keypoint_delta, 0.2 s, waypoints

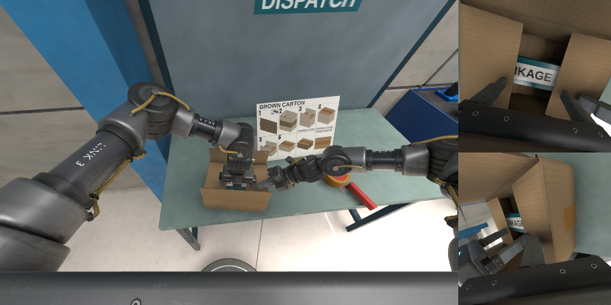R 129 627 326, -71 71 6, 70 71 -6, 0. L 32 633 333, 0 100 9, 100 1 -9, 110. Base. Head 0 52. Camera 1588, 0 78 62, 100 0 0

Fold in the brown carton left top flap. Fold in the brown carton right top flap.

R506475505497497501503503500 L499501500502500501502501500 B500500500
